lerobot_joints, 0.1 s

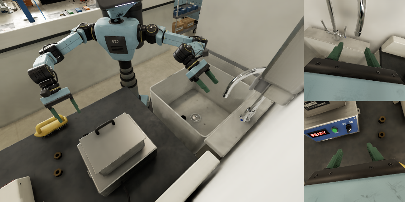R joints 89 18 -71 55 -96 70 -9, 671 -78 1009, 41 41 -82, 71 -71 0, 74. L joints 64 77 -47 110 30 -94 67, 477 577 1076, 52 71 -48, 79 -62 -6, 66. Torso joints 205. Camera 1006 361 1554, -64 -9 -76, -12 99 -2
{"right_j1.pos": 89.1, "right_j2.pos": 17.6, "right_j3.pos": -70.9, "right_j4.pos": 55.4, "right_j5.pos": -96.2, "right_j6.pos": 70.3, "right_j7.pos": -9.2, "right_grip.pos": 67, "left_j1.pos": 64.1, "left_j2.pos": 77.2, "left_j3.pos": -47.0, "left_j4.pos": 109.9, "left_j5.pos": 29.7, "left_j6.pos": -94.2, "left_j7.pos": 67.2, "left_grip.pos": 60, "t1.pos": 205.3}

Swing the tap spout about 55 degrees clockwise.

{"right_j1.pos": 89.1, "right_j2.pos": 17.6, "right_j3.pos": -70.9, "right_j4.pos": 55.4, "right_j5.pos": -96.2, "right_j6.pos": 70.3, "right_j7.pos": -9.3, "right_grip.pos": 67, "left_j1.pos": 66.2, "left_j2.pos": 74.8, "left_j3.pos": -45.9, "left_j4.pos": 108.2, "left_j5.pos": 24.1, "left_j6.pos": -94.7, "left_j7.pos": 67.6, "left_grip.pos": 60, "t1.pos": 205.3}
